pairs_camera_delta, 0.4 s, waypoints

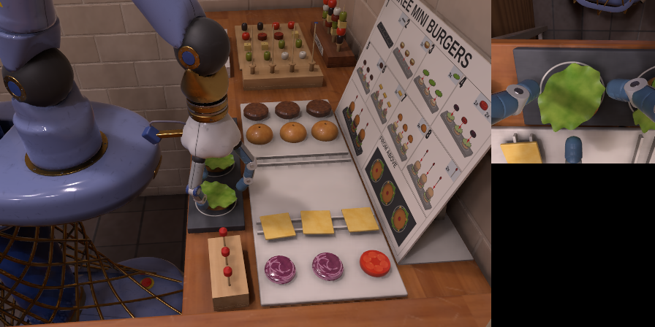R -51 38 705, 3 76 65, 43 -59 68, 69, tips 0 -42 147, 37 21 147, -36 22 146. Base. Camera 1435, -2 -76 -65

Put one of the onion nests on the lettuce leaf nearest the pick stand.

position x=+15 y=-9 z=-23 rotation rx=+0.2 ry=-4.7 rz=-3.7 grip=+4 thumb thumb_x=+0 thumb_y=-2 thumb_z=+0 index index_x=+1 index_y=+1 index_z=+0 middle middle_x=-2 middle_y=+1 middle_z=+0 | base forward=+0 left=+0 turn_left=+0.0
